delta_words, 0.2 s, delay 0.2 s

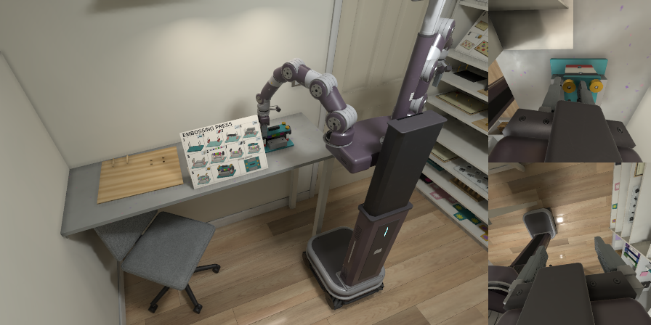R 946 765 1476, 1 100 0, 94 -1 34, 94. L 62 978 1416, 0 100 0, -15 0 99, 34. Base. Camera 1094, -3 65 76, 100 5 0

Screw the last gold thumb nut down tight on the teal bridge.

R right 0 L right 0 ccw 48 B500500500
